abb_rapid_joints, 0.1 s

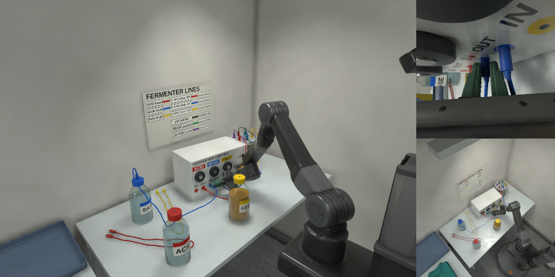R joints 22 60 80 97 53 -69, 677 -45 830, 72 57 -40, -5 -53 -85, 12. Torso joints 430. Base. Camera -205 795 1537, 70 -64 -33, -68 -73 -3
MoveAbsJ [21.5,60.0,80.4,97.1,53.3,-68.7], vmax, fine, tool0;
g_MoveTo 12.0;
Set_torso [430.0];
Set_base [0.0,0.0,0.0];

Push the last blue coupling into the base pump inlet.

MoveAbsJ [21.3,60.3,79.7,98.2,53.0,-69.3], vmax, fine, tool0;
g_MoveTo 0.3;
Set_base [0.3,0.0,0.0];
